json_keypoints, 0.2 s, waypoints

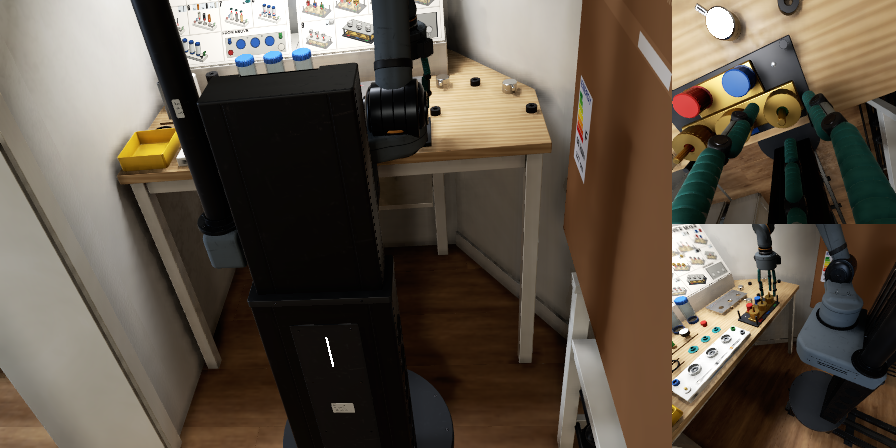R 455 -159 911, 1 0 -100, 34 -94 0, 62. Base. Camera -930 -234 1632, 78 18 -60, 11 -98 -15
{"arm": {"points": [453.9, -159.0, 1030.8, 440.8, -120.3, 910.7, 468.5, -197.8, 910.9]}, "base": [0.0, 0.0, 0.000]}

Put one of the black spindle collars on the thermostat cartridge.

{"arm": {"points": [473.7, -168.6, 1054.8, 461.7, -138.3, 934.9, 485.4, -198.0, 934.7]}}
